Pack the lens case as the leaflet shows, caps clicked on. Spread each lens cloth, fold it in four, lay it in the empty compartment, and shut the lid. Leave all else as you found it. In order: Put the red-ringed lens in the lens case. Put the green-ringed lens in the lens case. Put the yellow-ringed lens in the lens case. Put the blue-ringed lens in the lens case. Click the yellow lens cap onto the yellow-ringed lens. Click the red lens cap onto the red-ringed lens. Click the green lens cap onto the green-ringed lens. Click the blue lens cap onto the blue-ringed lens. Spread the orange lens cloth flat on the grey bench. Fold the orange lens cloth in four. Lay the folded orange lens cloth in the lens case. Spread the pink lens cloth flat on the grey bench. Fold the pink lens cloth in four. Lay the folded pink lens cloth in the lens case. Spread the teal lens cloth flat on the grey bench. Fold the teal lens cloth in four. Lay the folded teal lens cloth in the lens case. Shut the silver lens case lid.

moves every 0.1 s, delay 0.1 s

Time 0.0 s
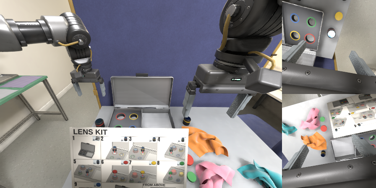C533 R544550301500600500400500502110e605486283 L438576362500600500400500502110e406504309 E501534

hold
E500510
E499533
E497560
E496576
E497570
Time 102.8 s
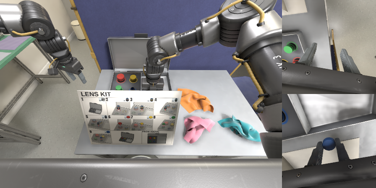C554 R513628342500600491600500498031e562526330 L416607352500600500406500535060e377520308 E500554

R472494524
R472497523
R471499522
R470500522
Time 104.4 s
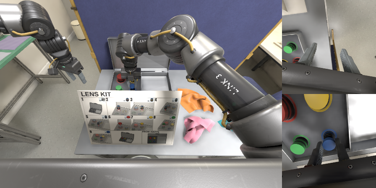C554 R486632362500600491600500498031e528539324 L416607352500600500406500535060e377520308 E500554

R500507498e500510501
R500506499e500510502
R500506500e499508501
R500506500
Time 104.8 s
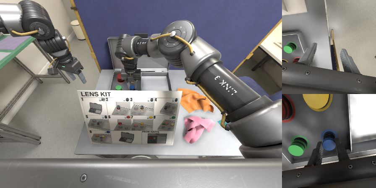C554 R486634361500600491600500498031e528542325 L416607352500600500406500535060e377520308 E500554

R500506500
R500506500
R501505500
R500505500
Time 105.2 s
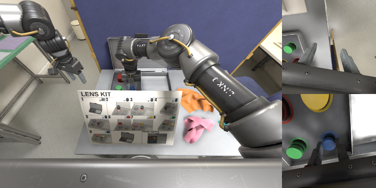C554 R486636361500600491600500498031e528543325 L416607352500600500406500535060e377520308 E500554

R500506499
R500504500
R500505500
R500506500
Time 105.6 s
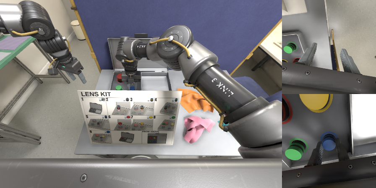C553 R486637362500600491600500498031e527545325 L416607352500600500406500535060e377520309 E500554

R500508500
R500508500
R500510499
R500511499
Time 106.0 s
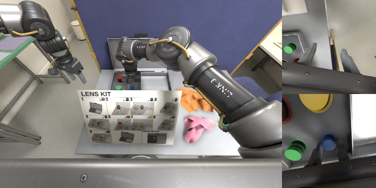C553 R486638362500600491600500498031e527545325 L416607352500600500406500535060e377520309 E500554

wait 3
R500509499
R500507499
R500505499
R500502499
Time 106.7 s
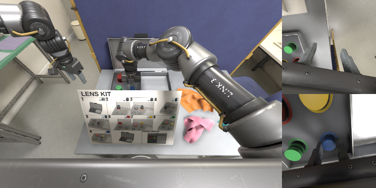C553 R486638362500600491600500498031e527545325 L416607352500600500406500535060e377520309 E500554

R500500499
R500497500
R500496499
R500496500
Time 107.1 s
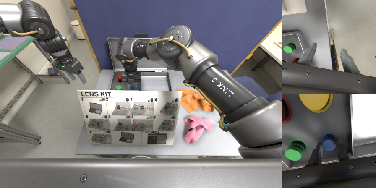C554 R486637361500600491600500498031e528544324 L416607352500600500406500535060e377520308 E500554

hold
R501498500
hold
hold
